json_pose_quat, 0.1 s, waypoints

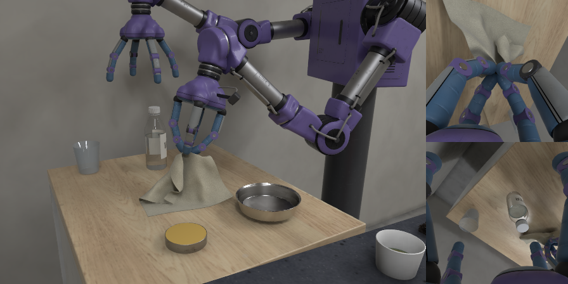R 737 0 275, 0 0 -100, -36 93 0, 195, tips 0 -110 179, 109 0 179, 0 109 179, -109 0 179. L 634 319 126, 31 19 -93, 18 95 26, 4, tips 0 11 178, 15 -1 178, -1 -12 178, -12 0 178. Camera 721 1176 401, -17 -94 -29, -99 17 0
{"right": {"position": [0.737, 0.000, 0.275], "rotation": [0.000, -0.183, 0.983, 0.000], "gripper": 0.195, "thumb": [0.000, -0.110, 0.179], "index": [0.109, 0.000, 0.179], "middle": [0.000, 0.109, 0.179], "ring": [-0.109, 0.000, 0.179]}, "left": {"position": [0.634, 0.319, 0.126], "rotation": [0.148, 0.111, 0.976, 0.116], "gripper": 0.004, "thumb": [0.000, 0.011, 0.178], "index": [0.015, -0.001, 0.178], "middle": [-0.001, -0.012, 0.178], "ring": [-0.012, 0.000, 0.178]}}

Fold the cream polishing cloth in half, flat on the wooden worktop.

{"left": {"position": [0.634, 0.320, 0.126], "gripper": 0.000, "thumb": [0.000, 0.006, 0.176], "index": [0.010, 0.000, 0.175], "middle": [0.000, -0.008, 0.175], "ring": [-0.006, 0.000, 0.175]}}
